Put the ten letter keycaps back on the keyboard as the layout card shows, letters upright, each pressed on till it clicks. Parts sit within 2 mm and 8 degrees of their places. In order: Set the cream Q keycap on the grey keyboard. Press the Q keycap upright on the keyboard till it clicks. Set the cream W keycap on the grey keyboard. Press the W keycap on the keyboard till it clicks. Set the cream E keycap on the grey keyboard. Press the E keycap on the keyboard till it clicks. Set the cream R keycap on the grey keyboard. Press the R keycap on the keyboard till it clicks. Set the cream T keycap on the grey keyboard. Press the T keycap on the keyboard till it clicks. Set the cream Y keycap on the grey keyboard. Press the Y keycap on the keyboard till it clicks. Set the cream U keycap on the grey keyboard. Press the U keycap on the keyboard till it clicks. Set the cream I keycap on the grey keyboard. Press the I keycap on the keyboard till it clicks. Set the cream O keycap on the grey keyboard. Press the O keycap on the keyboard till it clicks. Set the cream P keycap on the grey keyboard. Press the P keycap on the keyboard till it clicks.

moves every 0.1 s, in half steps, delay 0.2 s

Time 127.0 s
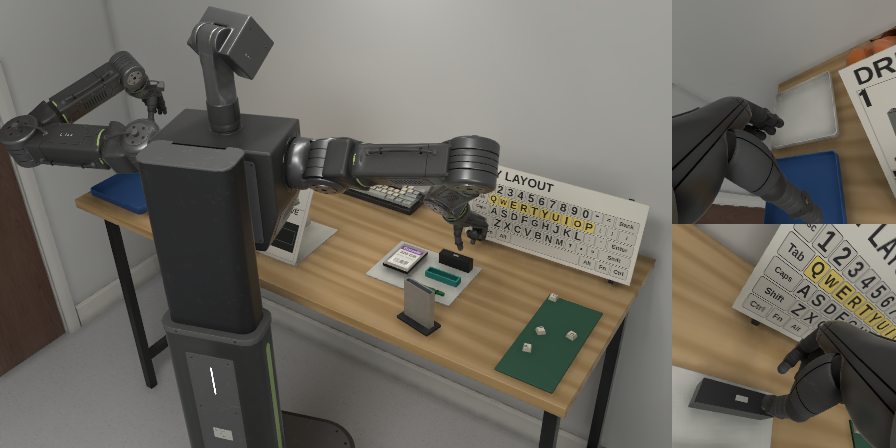C533 R569755615499600501586501551015t512520605i513559606m505536562r492534555l482533550e553662546 L372704705500600500487500401081t513510603i518411604m503410605r489410602l476412586e314684635

R594502356498590499500
R597502356497590498500
R600502355497590498500
R602500356497590498500
R601498358498590499500
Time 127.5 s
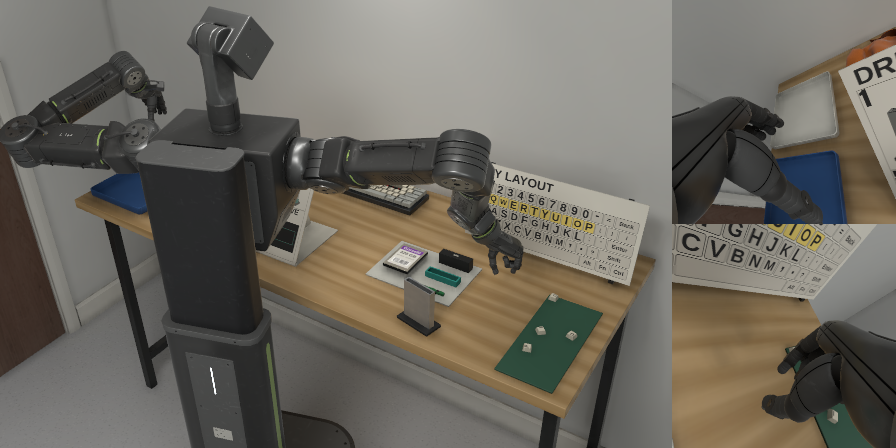C533 R589756585499600501599501490015t512520605i513559606m505536562r492534555l482533550e547656539 L372704705500600500487500401081t513510603i518411604m503410605r489410602l476412586e314684635

R597502367498586499500
R590510377498582499500
R577524397498570499500
R562536416498556499500
R545544443498538499500
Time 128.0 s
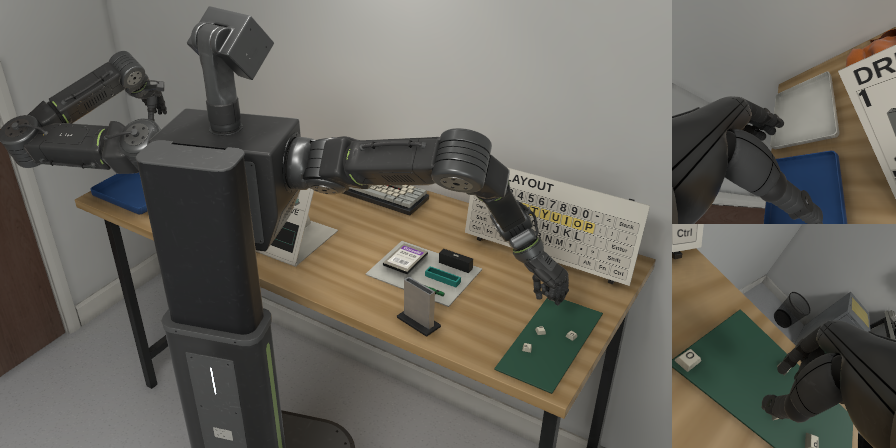C533 R605757562499600501582501442015t512520605i513559606m505536562r492534555l482533550e548657540 L372704705500600500487500401081t513510603i518411604m503410605r489410602l476412586e314684635

R530544462497524498500
R516532479
hold
hold
R501502498
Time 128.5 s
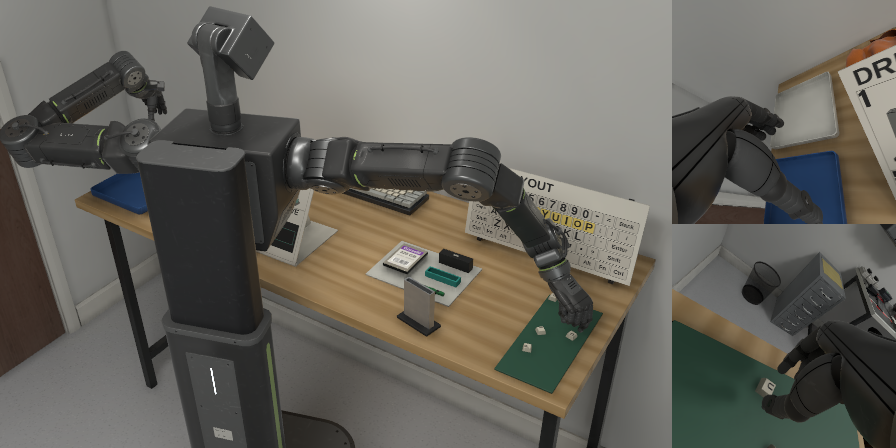C533 R614764551500600500563500422015t512520605i513559606m505536562r492534555l482533550e554665545 L372704705500600500487500401081t513510603i518411604m503410605r489410602l476412586e314684635

R501500498500500500500
hold
hold
hold
hold
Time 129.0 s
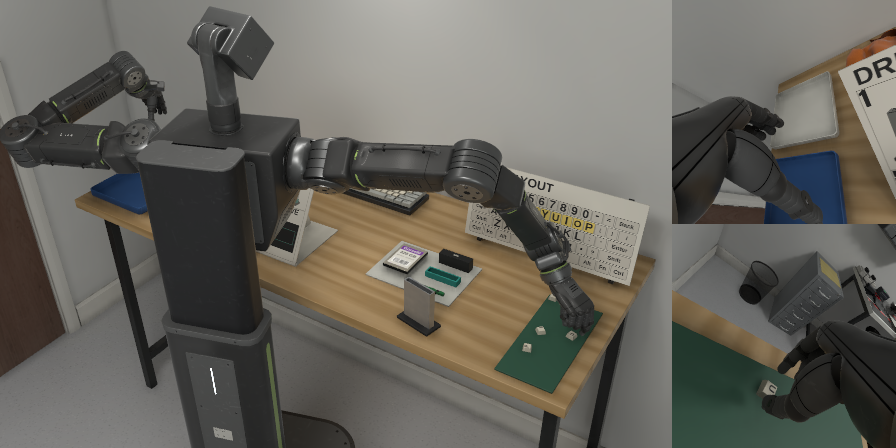C533 R614765550500600500563500422015t512520605i513559606m505536562r492534555l482533550e554665545 L372704705500600500487500401081t513510603i518411604m503410605r489410602l476412586e314684635

hold
R497500501
R496500502
hold
hold
R498498499
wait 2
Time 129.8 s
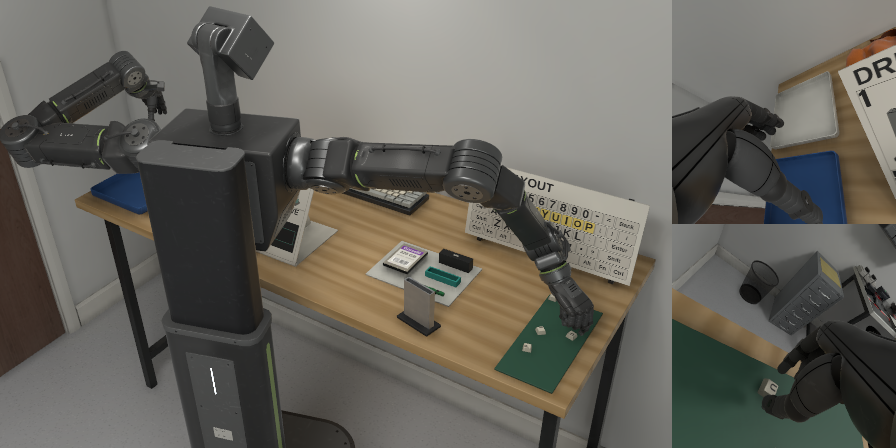C533 R614765551500600500563500422015t512520605i513559606m505536562r492534555l482533550e554665546 L372704705500600500487500401081t513510603i518411604m503410605r489410602l476412586e314684635

R498510496500496500500
R497520493500494500500
R497524493500494500500
R499522494500496500500
R498514499
hold
R498502499
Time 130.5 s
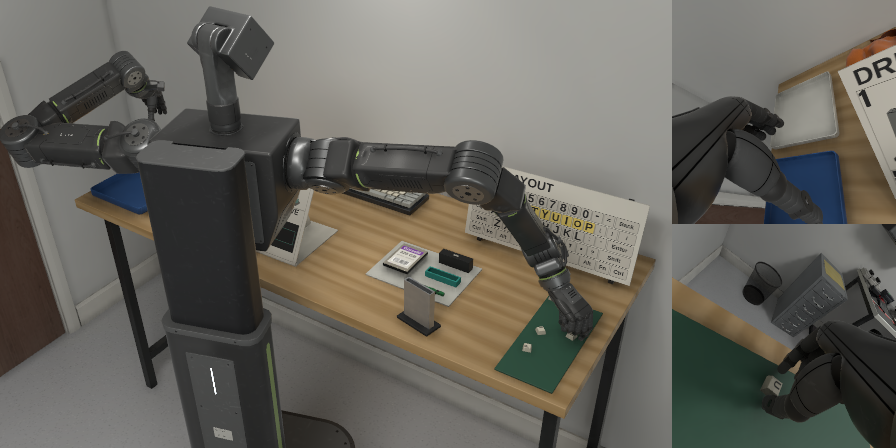C533 R614768550500600500565500424015t512520605i513559606m505536562r492534555l482533550e555667546 L372704705500600500487500401081t513510603i518411604m503410605r489410602l476412586e314684635

hold
hold
Rt501506500i500494500
hold
R498502499t500506500i500493500
Rt500505500i501491499
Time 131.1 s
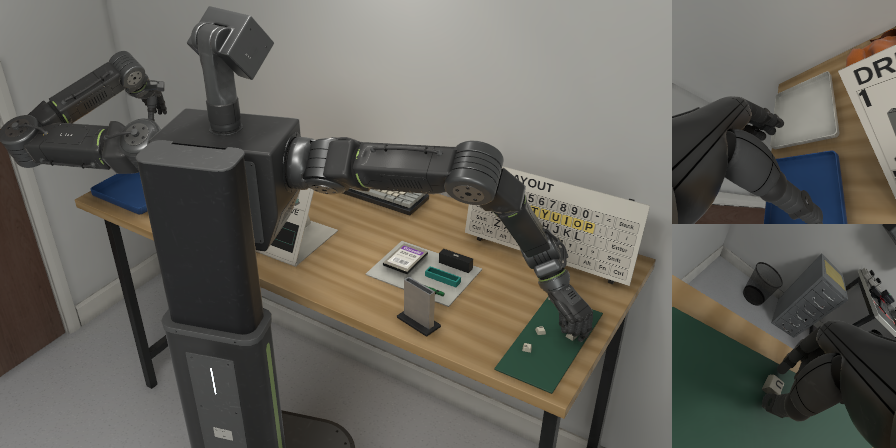C533 R614769550500600500565500424012t513523605i513558606m505536562r492534555l482533550e555667547 L372704705500600500487500401081t513510603i518411604m503410605r489410602l476412586e314684635

Rt500505500i501491499
Rt500505500i501490499
Rt500502499i500494499
Rt500503499i500494498m500500499r500500499
R497500501l500500499
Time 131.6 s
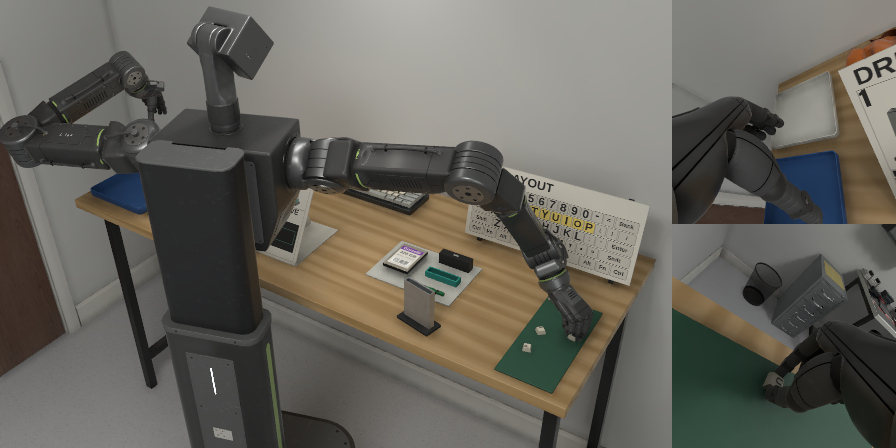C533 R614769550500600500565500424004t513529605i513553607m505536562r492534555l482533550e555667547 L372704705500600500487500401081t513510603i518411604m503410605r489410602l476412586e314684635

R497494501m500500498r500500498
R497484501
R500472500
R501468498
hold
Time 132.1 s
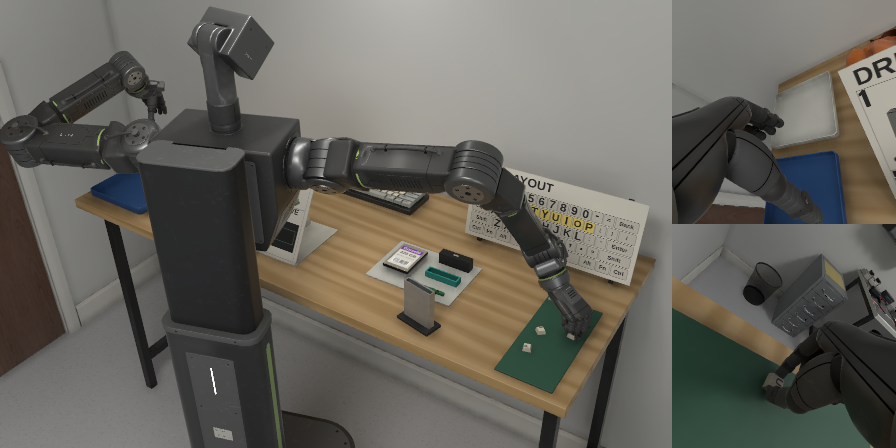C533 R614767550500600500565500424004t513528605i513552606m505537560r492534553l482533549e555666546 L372704705500600500487500401081t513510603i518411604m503410605r489410602l476412586e314684635

hold
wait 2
R498498499
hold
R493488507500494500500
R484470521500486500500t500503499i501496499l501500499e481480478
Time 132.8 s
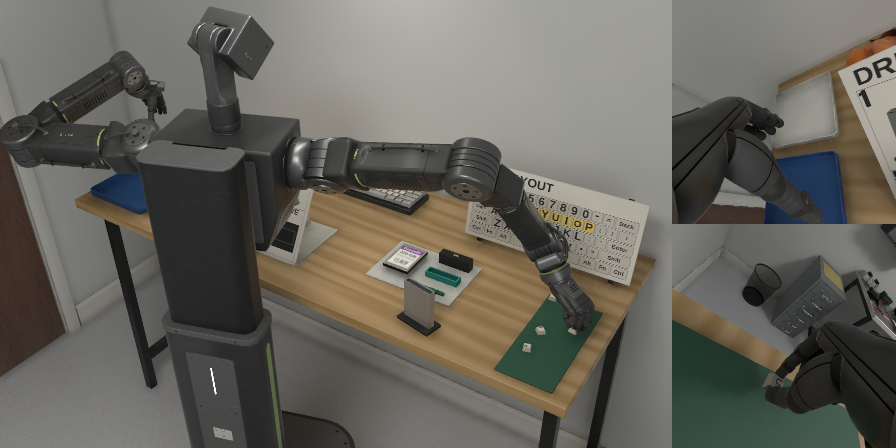C533 R614764550500600500565500424004t513528605i513552606m505537560r492534553l482533549e554664545 L372704705500600500487500401081t513510603i518411604m503410605r489410602l476412586e314684635

R467458543501474498500
R447454566501460498500
R429462590500446500500i500497499
R414470613500434500500
R407482628500426500500
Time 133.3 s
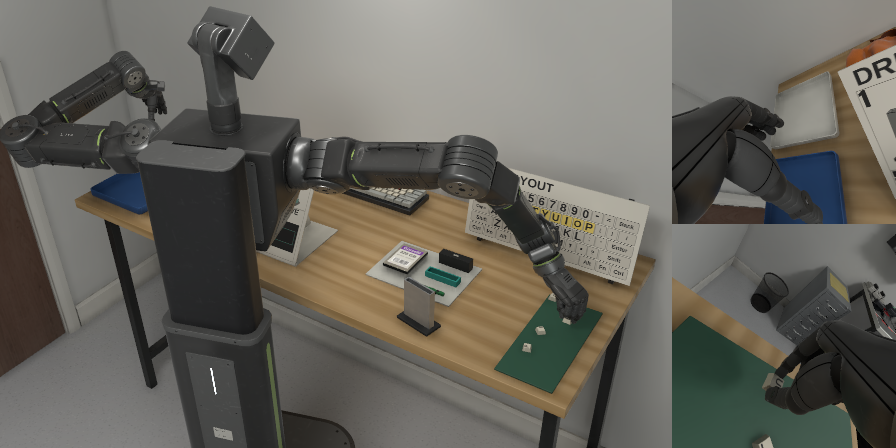C533 R609759556500600500575500434004t513528605i513552606m505537560r492534553l482533548e549659541 L372704705500600500487500401081t513510603i518411604m503410605r489410602l476412586e314684635

R401492636502420501500
R399498639502418501500
R398500644502416501500
R397500645502416501500
R399500647502416501500
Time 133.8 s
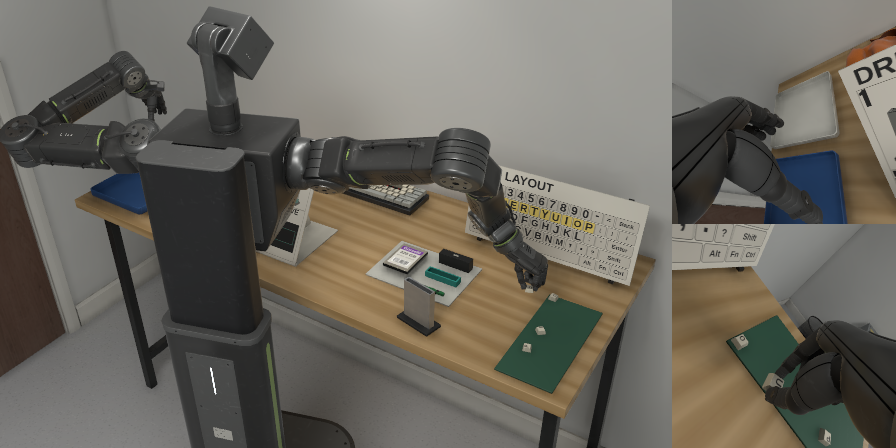C533 R594756578501600499596499472004t513528605i513552606m505537560r492534553l482533548e548656540 L372704705500600500487500401081t513510603i518411604m503410605r489410602l476412586e314684635

R399502647502414501500
R402502649502414501500
R405502648502412501500
R406500647502410501500
R407500645502408501500
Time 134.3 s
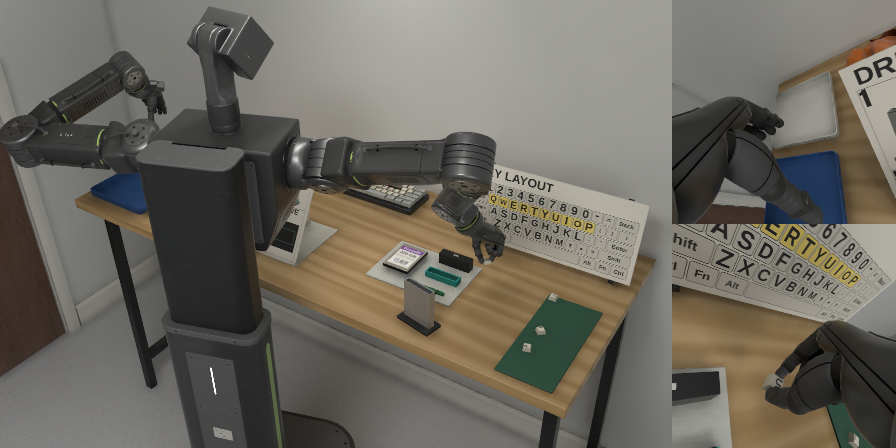C533 R575756606501600499596500527004t513528605i513552606m505537560r492534553l482533548e552661544 L372704705500600500487500401081t513510603i518411604m503410605r489410602l476412586e314684635

R409500646502408501500
R412500648502408501500
R416498650502408501500
R418498650502408501500
R419500653502408501500
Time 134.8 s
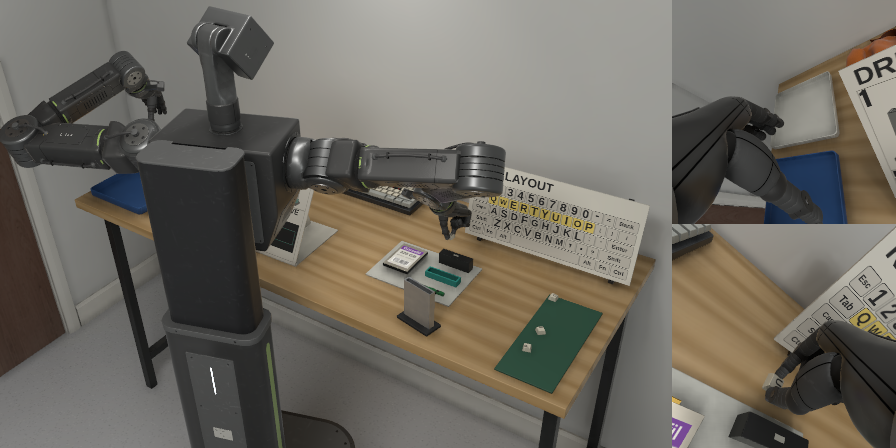C533 R556756637500600499560501580004t513528605i513552606m505537560r492534553l482533548e561674557 L372704705500600500487500401081t513510603i518411604m503410605r489410602l476412586e314684635

R422502652502408501500
R425502654503408502500e509594618
R428500654503408502500
R431496653504408501500
R431494653504408501500
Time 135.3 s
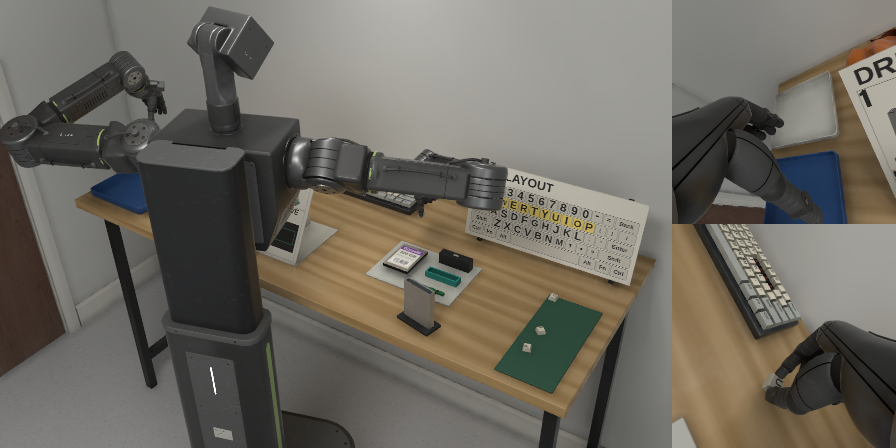C533 R543757662500600498511502599004t513528605i513552606m505537560r492534553l482533548e564689572 L372704706500600500487500401081t513510603i518411604m503410605r489410602l476412586e314684635

R433492652503408499500
R434494651502410501500
R438496646502414501500
R443502630503424502500
R450508609503436502500
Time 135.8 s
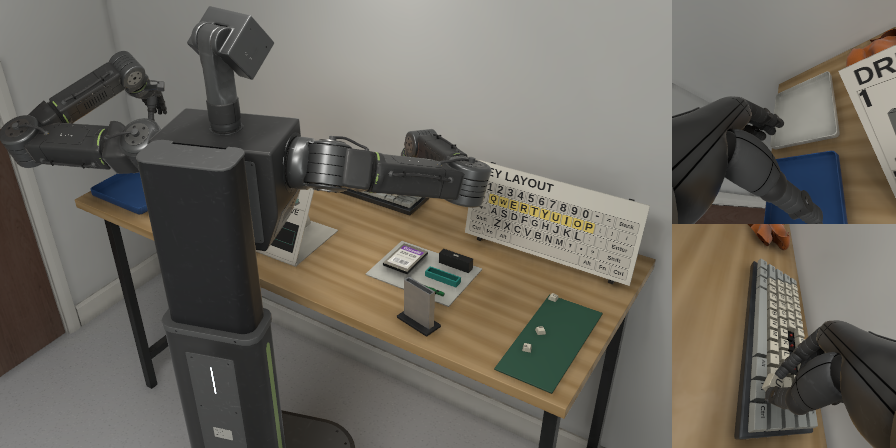C533 R530757694501600498448502585004t513528605i513552606m505537560r492534553l482533548e557703607 L372704706500600500487500401081t513510603i518411604m503410605r489410602l476412586e314684635

R461516577503452502500
R473520549503468499500
R484518528503482499500
hold
R498506503
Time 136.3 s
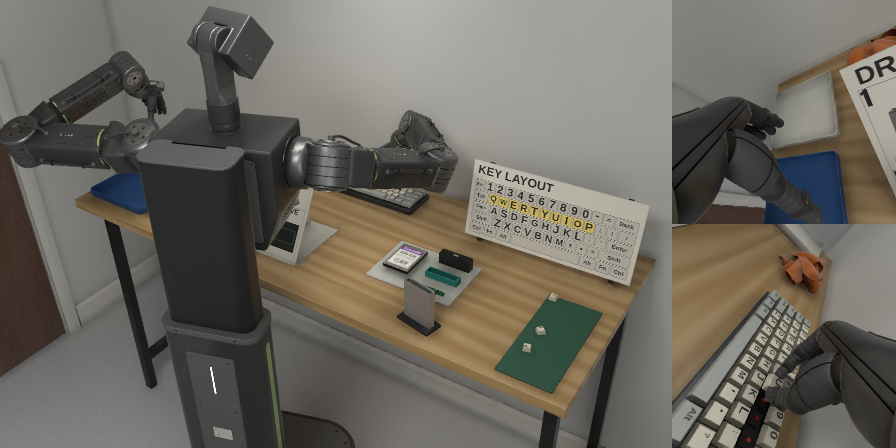C533 R523759711500600499422500562004t513528605i513552606m505537560r492534553l482533548e546707626 L372704706500600500487500401081t513510603i518411604m503410605r489410602l476412586e314684635

hold
hold
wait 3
R502498497
hold
hold
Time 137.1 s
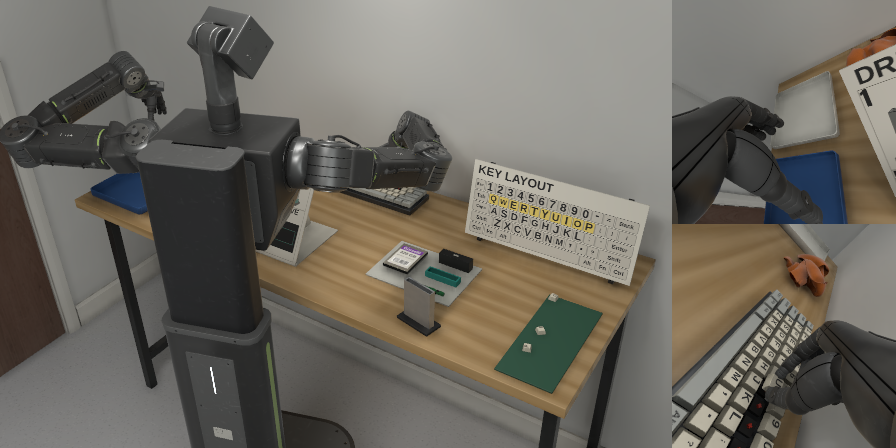C533 R522760713500600500419500559004t513528605i513552606m505537560r492534553l482533548e544707628 L372704706500600500487500401081t513510603i518411604m503410605r489410602l476412586e314684635

hold
R502506501500504500500
R502510501500506500500
R502510501
hold
hold
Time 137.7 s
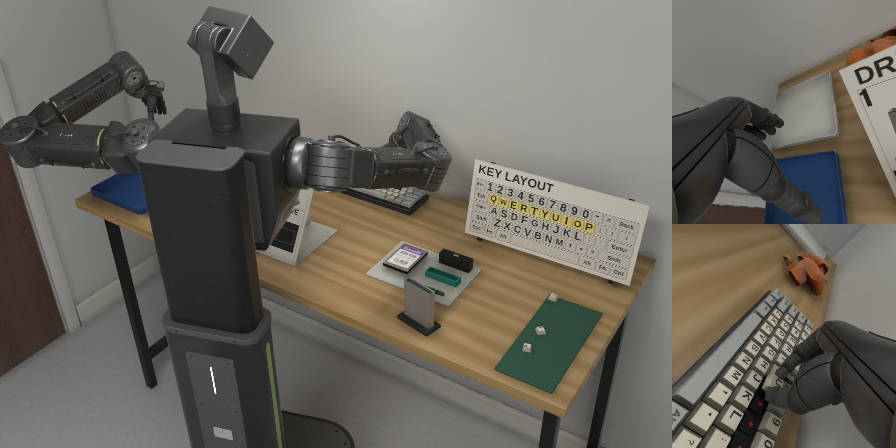C533 R522761713500600500420500561004t513528605i513552606m505537560r492534553l482533548e544708628 L372704706500600500487500401081t513510603i518411604m503410605r489410602l476412586e314684635

hold
R498500499
hold
hold
R498500499
hold
